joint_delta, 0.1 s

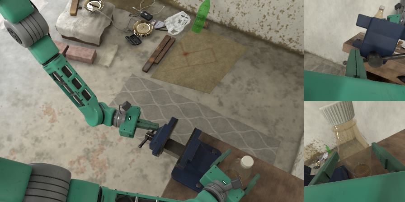R joints 1 14 23 33 98 -53 94, 660 -73 126, 64 70 -31, 74 -68 -1, 97. L joints -36 -27 28 45 19 60 140, 404 74 38, 99 -17 1, -17 -99 1, 0. Torso joints 529. Base. Camera 400 -355 986, -3 49 -87, 100 7 0

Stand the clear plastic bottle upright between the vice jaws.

R502501497501506499492460 L417618423391535597462500 B500500500
